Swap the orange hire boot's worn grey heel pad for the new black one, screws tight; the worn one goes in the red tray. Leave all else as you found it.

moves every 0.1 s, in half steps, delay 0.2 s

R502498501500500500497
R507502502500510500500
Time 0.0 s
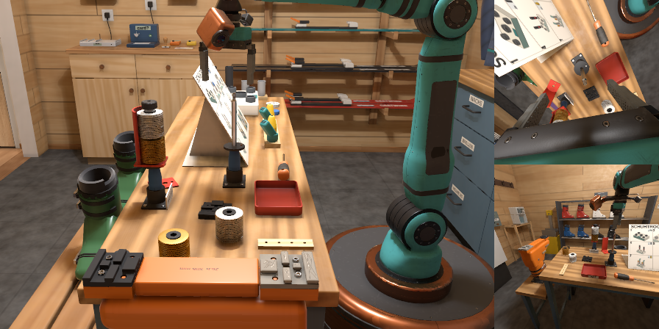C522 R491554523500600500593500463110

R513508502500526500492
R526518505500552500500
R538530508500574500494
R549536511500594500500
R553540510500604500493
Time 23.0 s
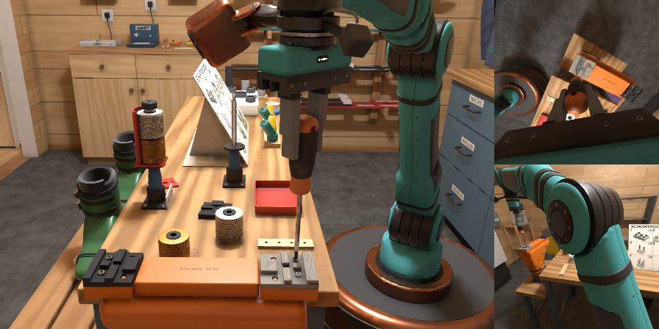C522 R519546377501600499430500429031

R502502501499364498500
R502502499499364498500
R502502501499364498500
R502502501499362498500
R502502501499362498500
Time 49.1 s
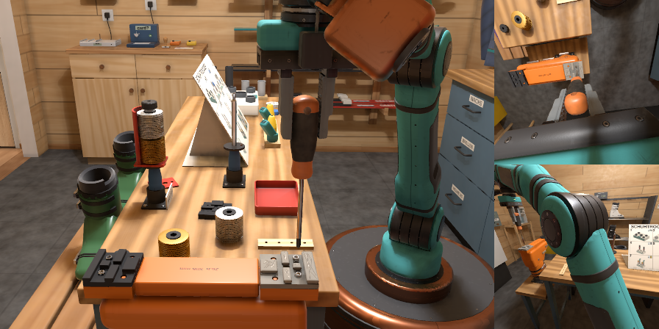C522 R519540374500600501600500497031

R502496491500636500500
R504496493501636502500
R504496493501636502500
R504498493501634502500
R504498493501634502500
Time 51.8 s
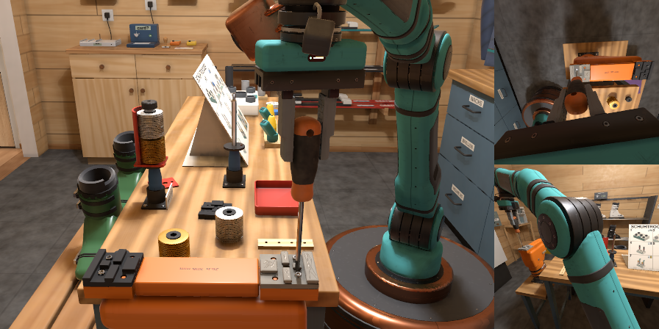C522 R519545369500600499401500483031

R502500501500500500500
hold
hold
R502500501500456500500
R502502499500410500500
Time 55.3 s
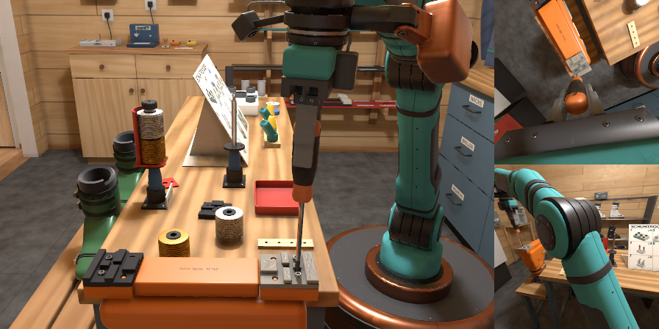C522 R519545368498600501538500592031

R502498501498634501500
R502496501498634501500
R502496501501634502500
R500496500501634502500
R501498502501634502500
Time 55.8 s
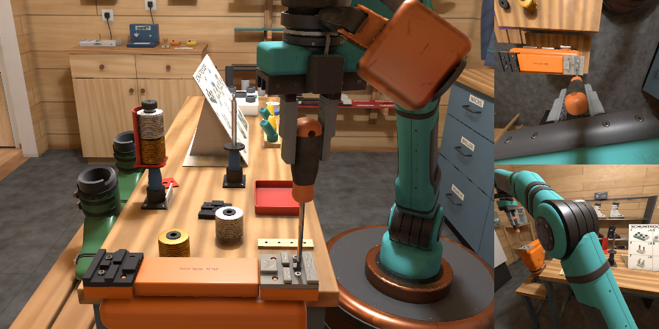C522 R519545368500600502599500516031

R501496504499634502500
R503496503499634502500
R502494501501636502500
R502496499500636500500
R502498501500634500500
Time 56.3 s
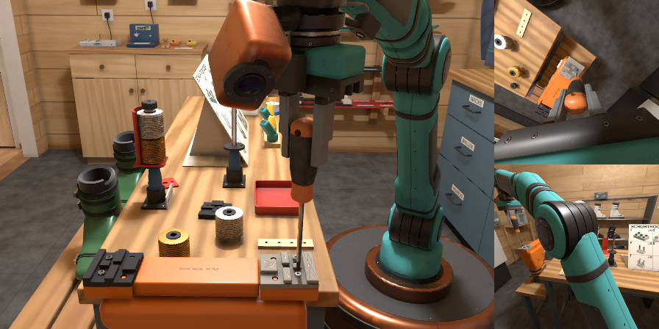C522 R519545368501600502565500424031

R503498503500634500500
R503496503501634502500
R502496501501634502500
R502498501502634499500
R504498501500632500500
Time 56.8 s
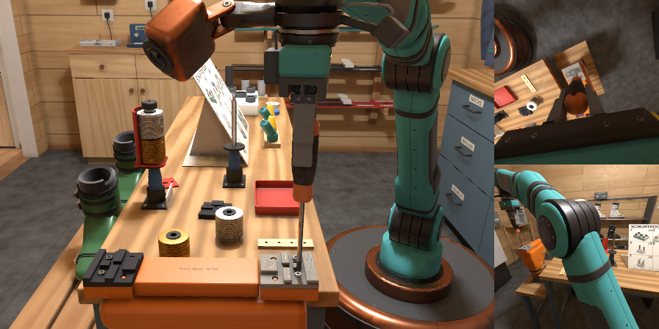C522 R519545368502600499469500405031

R505496503500620500500
R505496503500602500500
R505502503500568500500
R502508501
R502508499
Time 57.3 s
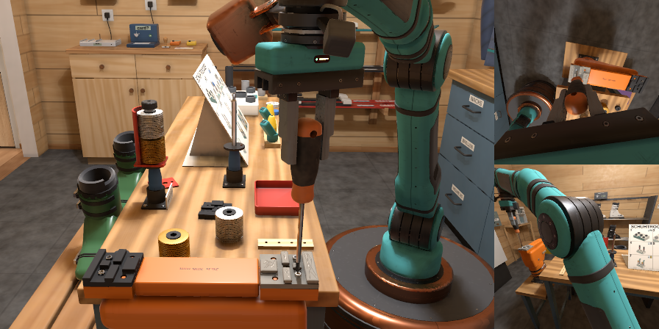C522 R519545368500600498405500469031

hold
R501500502500500500500
hold
hold
R502500501500454500500
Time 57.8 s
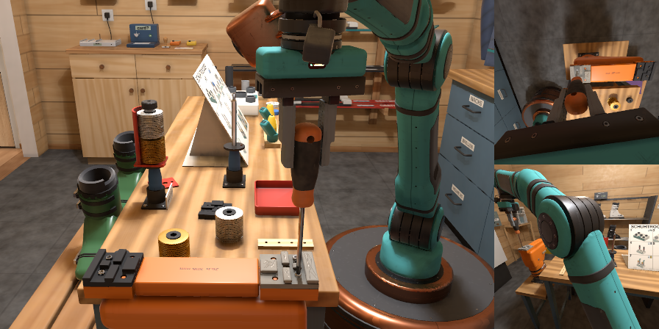C522 R519546368501600498401500483031

R502502501500408500500
R502504501500372500500
R502504501500366500500
R502504501500364500500
R502504501500364500500
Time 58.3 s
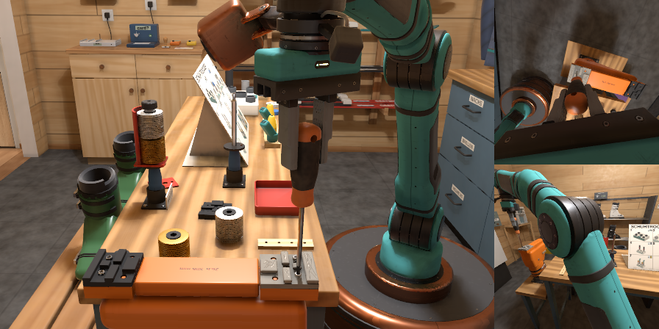C522 R519546368502600498417500445031

R502504501500362500500
R502504501500362500500
R502504501500362500500
R502502501502364499500
R502502501502364499500
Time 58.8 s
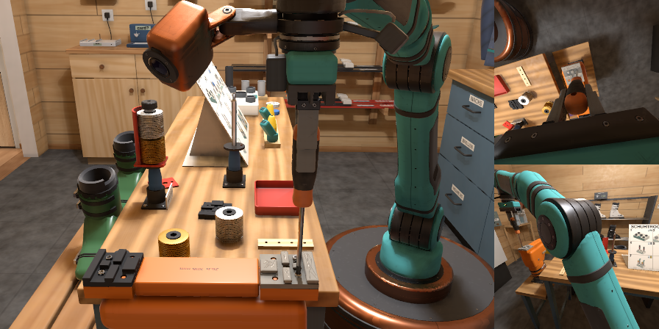C522 R519546368502600500505500400031

R502502501502364499500
R503502503500364500500
R503502503500364500500
R502502501502364499500
R502502501502362499500
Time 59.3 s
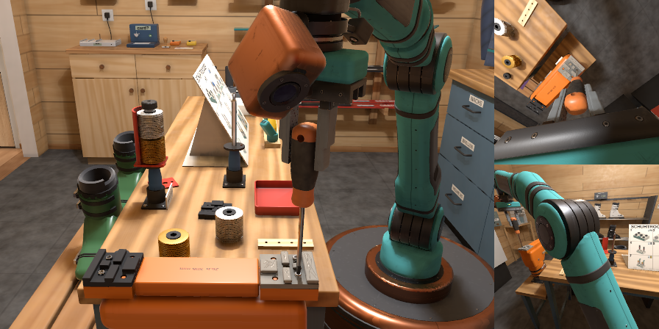C522 R519546368500600501588501453031

R502502501502362499500
R502502501502362499500
R502502501502364501500
R502502501502364501500
R503502503502364501500
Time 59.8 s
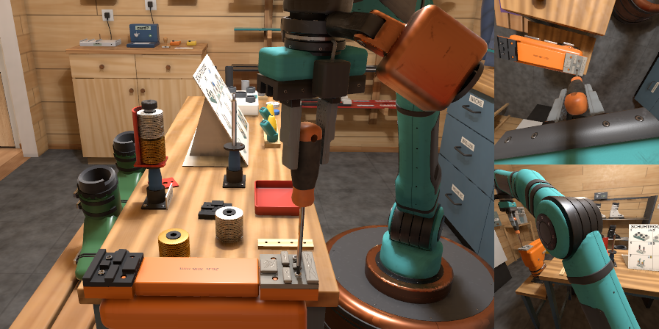C522 R519546368498600500586501551031

R502502501502364501500
R502502501502368501500
R502496499502404501500
R502488499502454499500
R502486499502526499500
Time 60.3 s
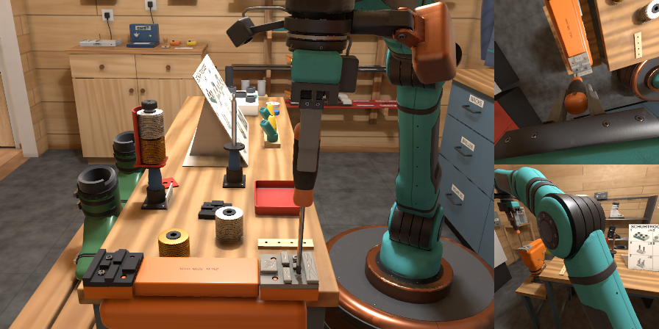C522 R519546368498600499501501600031

R502486501500582500500
R502492501500618500500
R502496501498630501500
R502500501498634501500
R501498502498634501500
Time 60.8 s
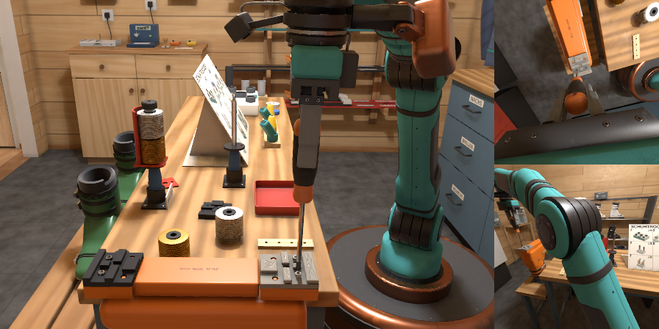C522 R519545368498600500519500598031

R501496502498634501500
R501496502498634501500
R503498503500636500500
R503498503500636500500
R502498501500634500500
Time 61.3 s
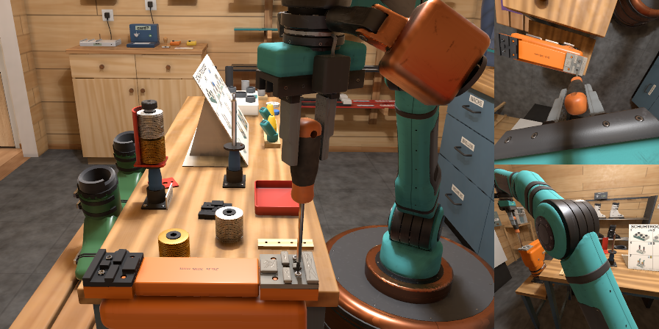C522 R519545368499600502593500536031

R502498501501634502500
R503496503501634502500
R501496504501634502500
R501496502501634502500
R501498502501634502500
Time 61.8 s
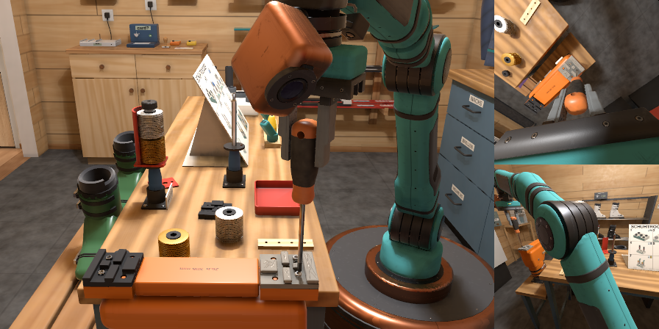C522 R519545368501600502579500439031

R502498501500634500500
R504496501500634500500
R505496503500636500500
R503496503500636500500
R503496503500634500500
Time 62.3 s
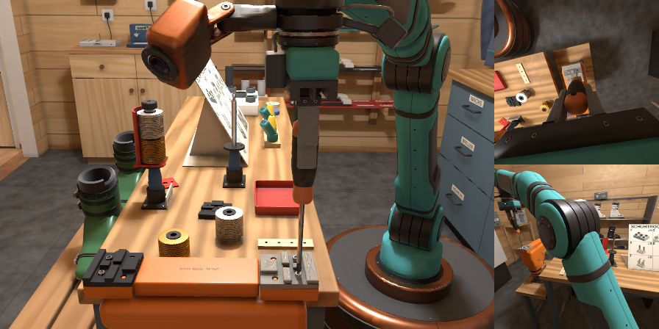C522 R519545368502600500490500401031

R502496501502632499500
R504496501502620499500
R504498501502602499500
R503502503500566500500
R503508503500534500500
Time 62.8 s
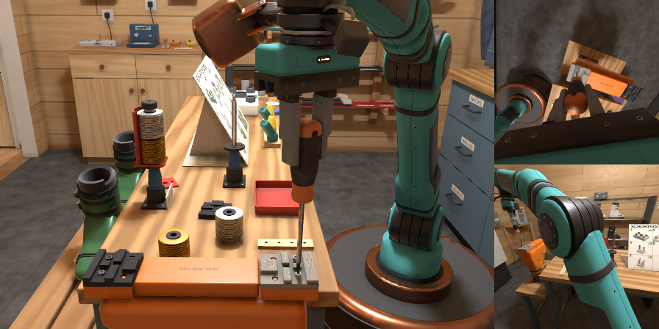C522 R519545368501600498411500455031

hold
R502506501
hold
hold
R500502500502454499500
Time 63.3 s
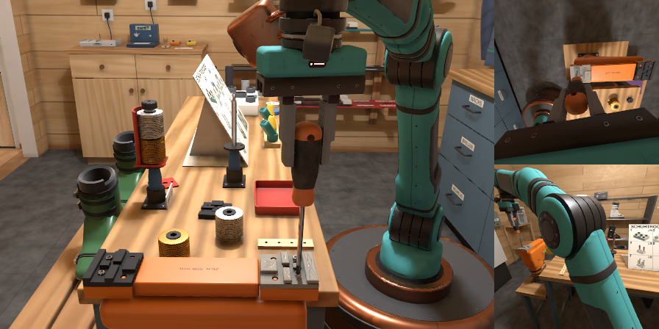C522 R519546369500600497401500484031

R500500500502408499500
R498500501502370499500
R500500500500364500500
R500500500498362501500
R502500499499362502500
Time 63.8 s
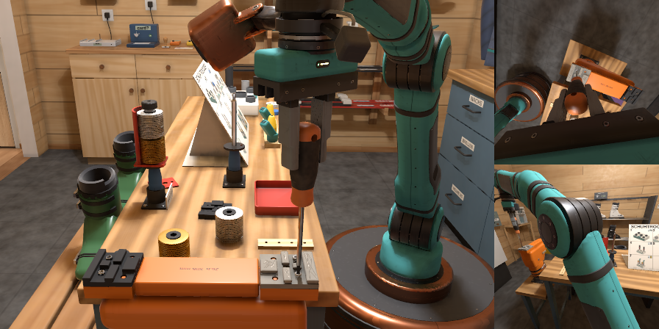C522 R519546368502600499423501437031

R502500499499362502500
R504500499498362501500
R502500499498362501500
R502500499500362500500
R502500501498362501500
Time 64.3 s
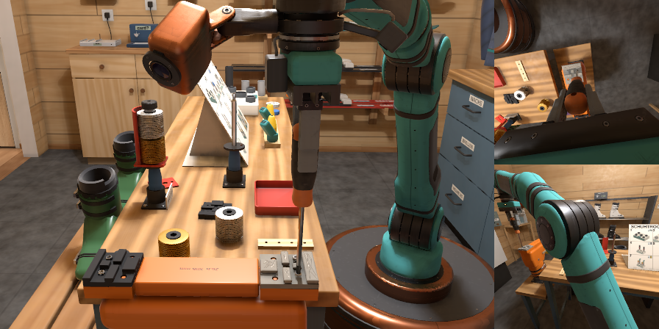C522 R519546368502600501515501401031

R502500501500362500500
R502500501499362498500
R502500499500364500500
R502500501500364500500
R504500501500364500500
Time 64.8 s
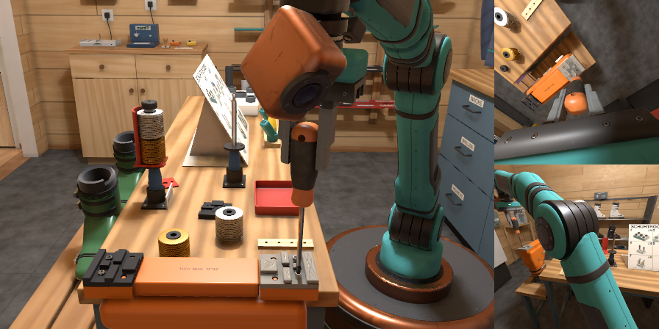C522 R519546368500600502593501462031

R505500503500362500500
R502500501502362499500
R503500503502364499500
R502500501502364499500
R505500503502364499500
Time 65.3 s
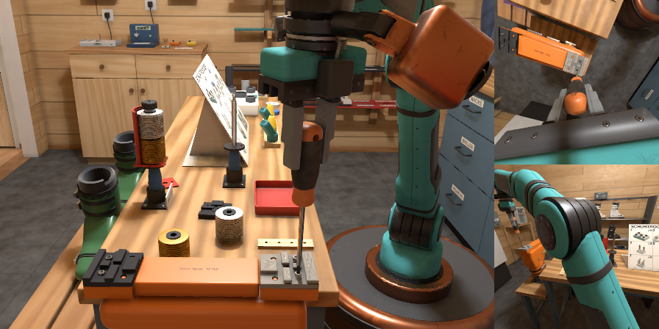C522 R519546368498600501580501560031

R502500501502362499500
R502498501502368499500
R502492501502404499500
R504486501500454500500
R504484501501526502500
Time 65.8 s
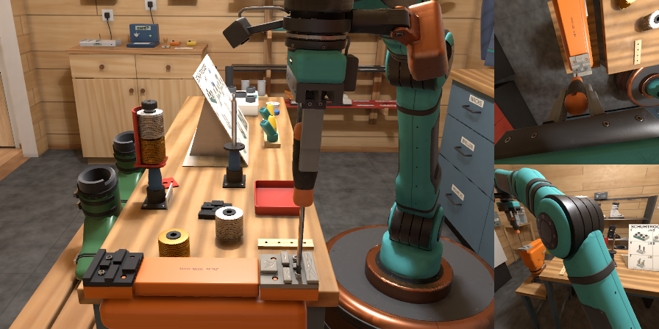C522 R519546368498600499491501600031

R504486501501584502500
R502492499500620500500
R500496500498632501500
R501498502498634501500
R501498502498634501500
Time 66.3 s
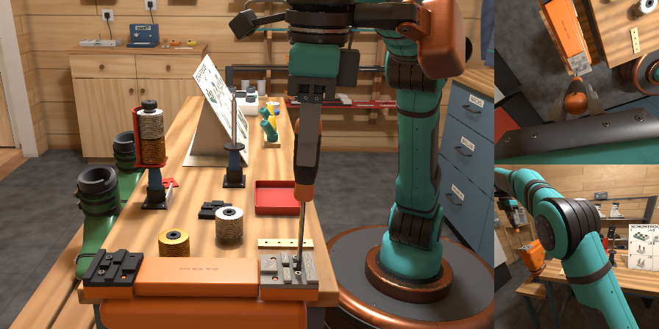C522 R519544368498600501528500596031

R502498501498634501500
R501498502498634501500
R501498504500634500500
R501498502500634500500
R501498502500636500500
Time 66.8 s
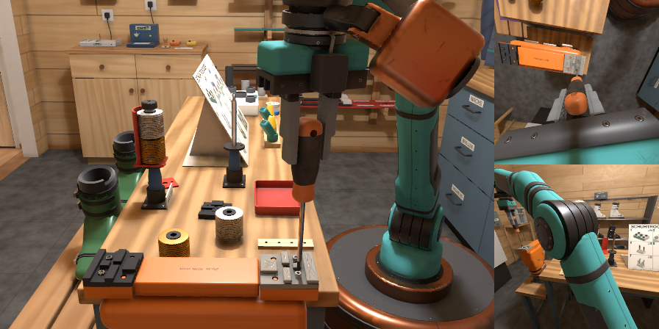C522 R519545368499600502597500526031

R502498501499636502500
R503496503501634502500
R503496503501634502500
R501496502501634502500
R501498502501634502500
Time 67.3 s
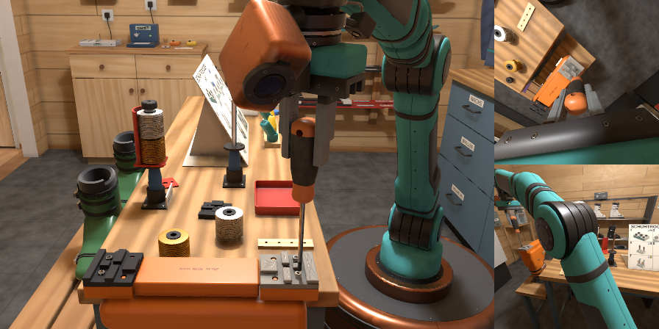C522 R519545368501600502573500431031

R501498504501634502500
R503498503500634500500
R503496503500636500500
R505496503500636500500
R504496501502634499500
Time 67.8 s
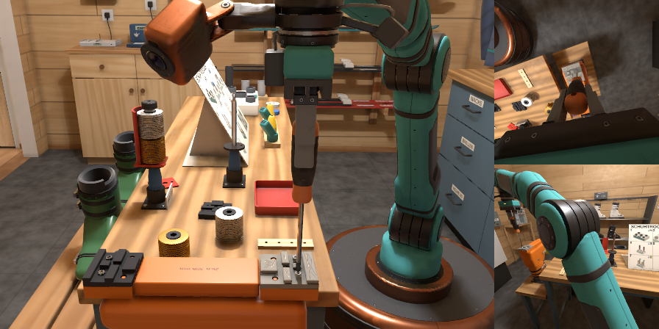C522 R519545368502600500479500402031

R504496501502632499500
R504496501502620499500
R505498503500602500500
R503502503500566500500
R503508503500534500500
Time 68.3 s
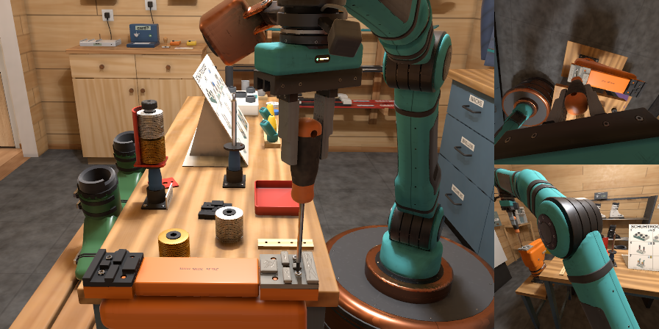C522 R519545368501600498407500463031

R502508501
R502506501
hold
hold
R502502501500454500500
R502502499500408500500
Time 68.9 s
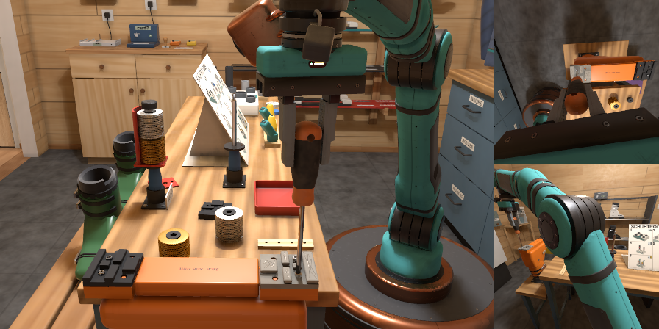C522 R519546369500600498401500484031

R500500500500370500500
R499500498500364500500
R502500499500362500500
R502500499498362501500
R502500501498362501500
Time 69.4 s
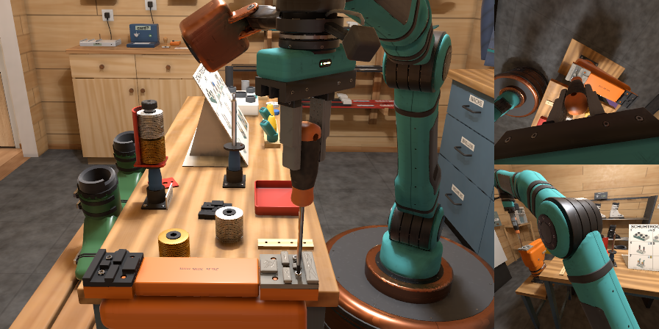C522 R519546368502600499430501429031

R502500501498362499500
R502500501499362498500
R502500499500362500500
R504500501500364500500
R504500501500364500500
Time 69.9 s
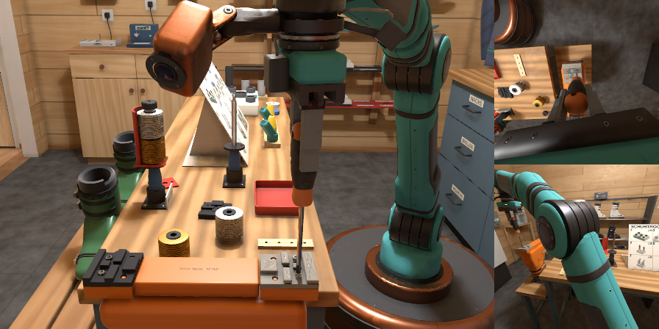C522 R519546368502600501525501403031

R503500503499362498500
R502500501501362498500
R502500501501364498500
R502500501502364499500
R504500501500364500500
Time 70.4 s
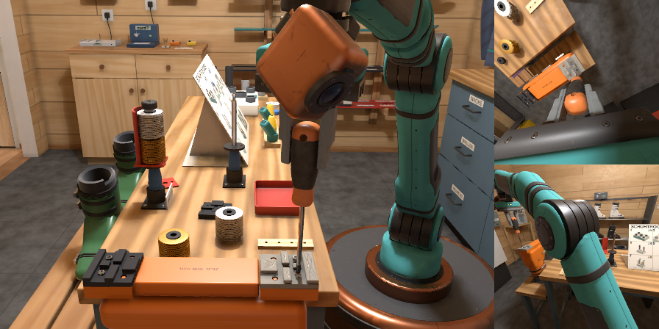C522 R519546368500600502596501472031

R504500501502364499500
R504500501502364499500
R504500501502364499500
R504500501500364500500
R502500501500364500500
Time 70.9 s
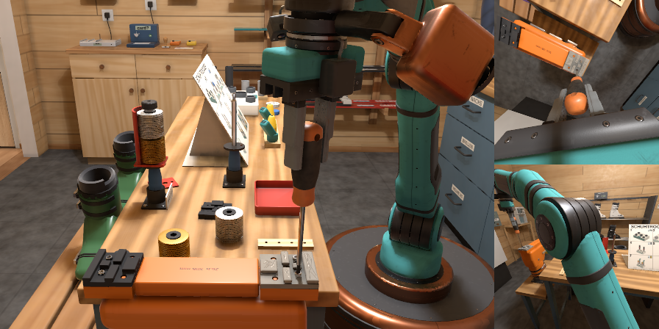C522 R519546368498600501573501568031

R502498501502370499500
R502494501502406499500
R502486501500454500500
R502484501500526500500
R502486501500582500500
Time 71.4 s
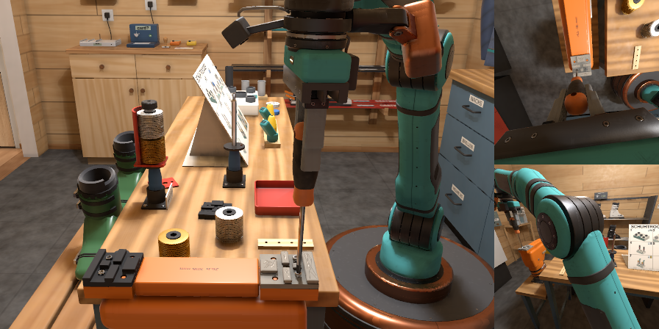C522 R519546368498600499485500599031

R502492501500620500500
R504496499500632500500
R504496501498634501500
R502498501498634501500
R501498502499634502500
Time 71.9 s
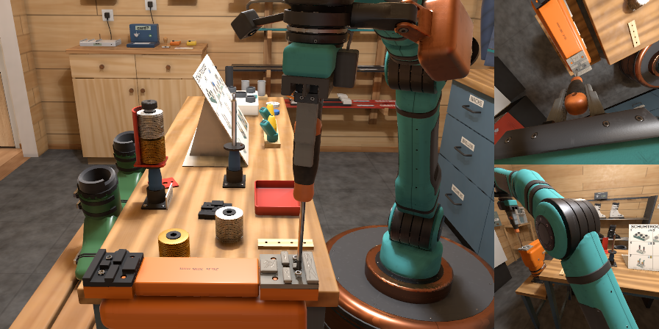C522 R519544368498600501538500593031

R501498502501634502500
R501498502500636500500
R502498501498636501500
R501498502499634502500
R502496501501634502500
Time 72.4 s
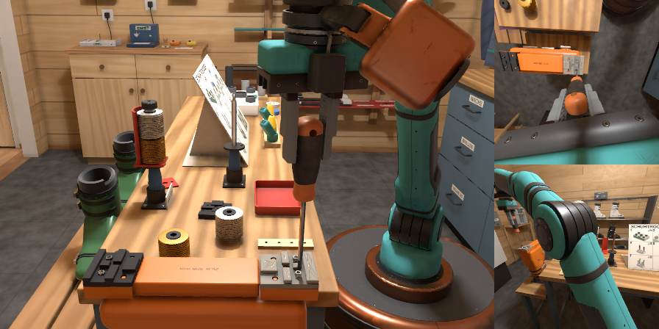C522 R519544368500600503599500516031

R501496502501634502500
R501498502500634500500
R501496504501634502500
R504496505501634502500
R503496503501636502500
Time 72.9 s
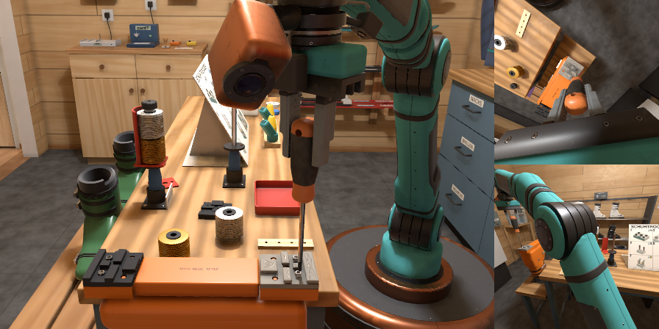C522 R519545368502600502565500424031

R503496503500636500500
R503496503500634500500
R503498503502634499500
R503498503502634499500
R503498503502634499500
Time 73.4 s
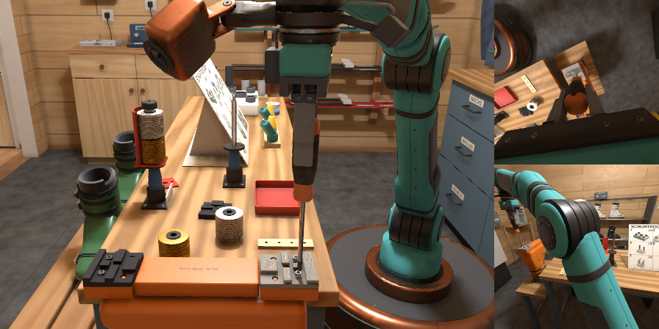C522 R519544368502600499469500405031

R505496503500620500500
R505496503500602500500
R504500501500566500500
R502508499
R502508499
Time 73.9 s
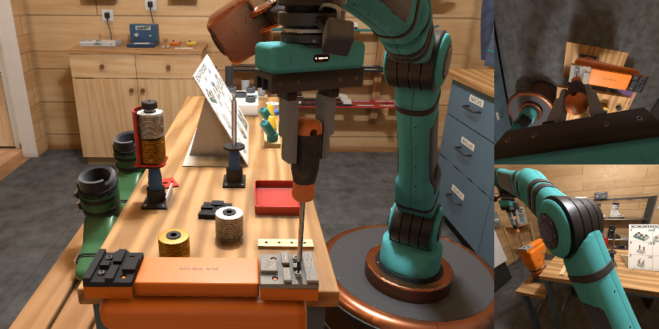C522 R519545369501600498405500470031

R502504501
R502500501500500500500
hold
hold
R502500501500454500500
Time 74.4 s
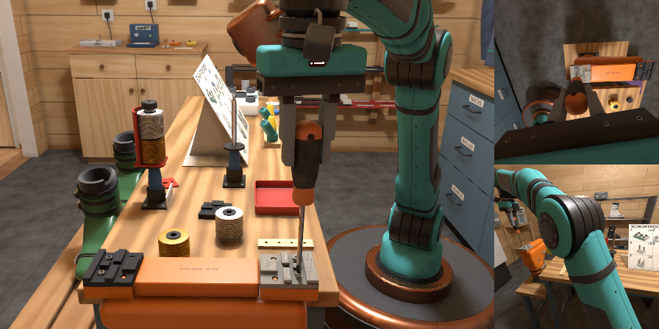C522 R519546369501600498401500483031

R502502499500408500500
R502502499500372500500
R502502499500366500500
R502502499500364500500
R500502500498362501500
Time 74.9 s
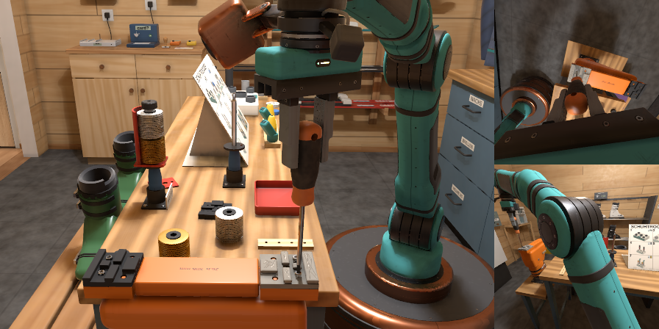C522 R519546368501600499417501445031

R500502500499362498500
R500502500498362499500
R501502502498364499500
R502502501498364501500
R502502499498362501500
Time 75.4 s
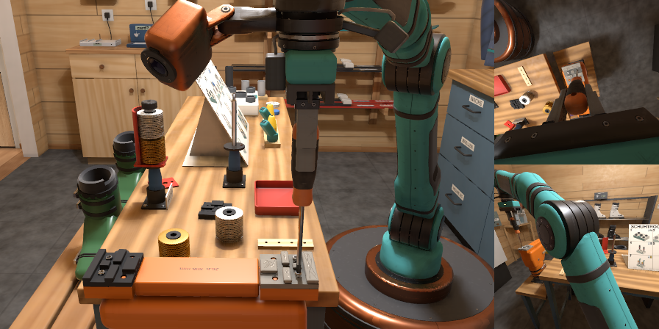C522 R519546368502600501504501400031

R502502499500362500500
R502502499500362500500
R502502501499364498500
R502502501500362500500
R504502499500362500500
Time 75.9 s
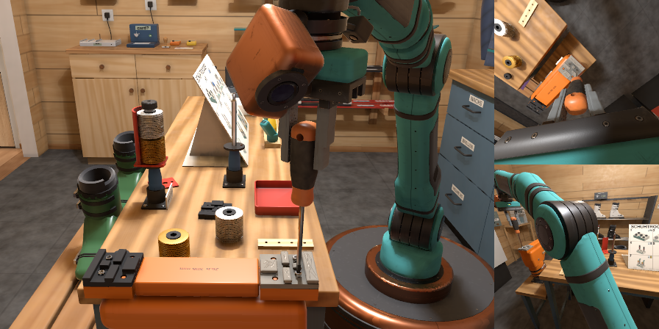C522 R519546368500600502588501452031

R504500499500362500500
R504500499500364500500
R502500499499364498500
R502500501500362500500
R504500501500362500500
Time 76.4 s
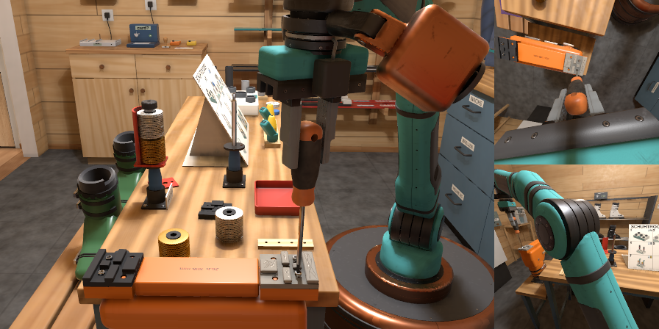C522 R519546368498600501586501551031

R504500501500362500500
R504500501500368500500
R502494501500404500500
R502486501500454500500
R502484499500524500500
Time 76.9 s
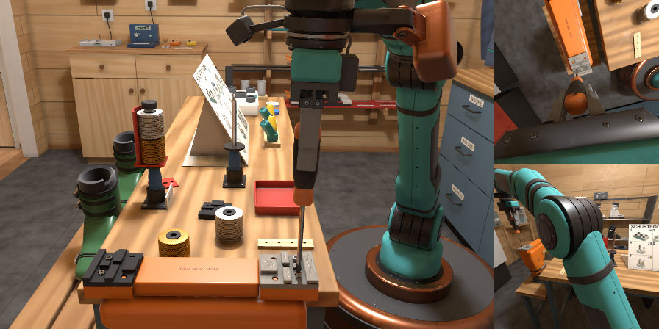C522 R519546368498600499501501600031

R502486499500582500500
R502494501500618500500
R501498502500632500500
R501498502498634501500
R500496500498634501500
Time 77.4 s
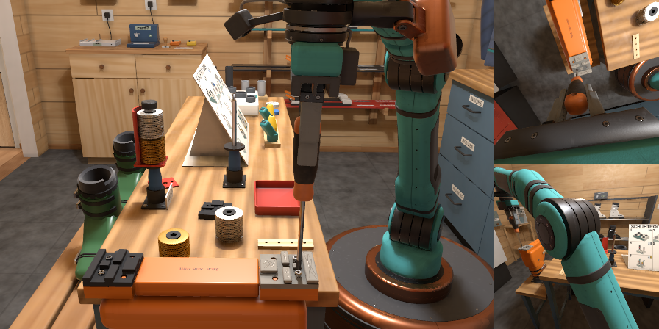C522 R519544368498600500519500598031

R500496500498634501500
R502496501500634500500
R502498501501634502500
R503498503501634502500
R501498504501634502500
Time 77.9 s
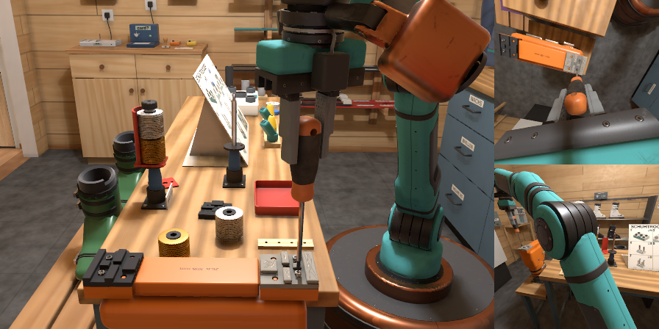C522 R519544367500600502593500535031

R501496504499636502500
R503496503501636502500
R505496505501634502500
R505496505500634500500
R504496505500634500500
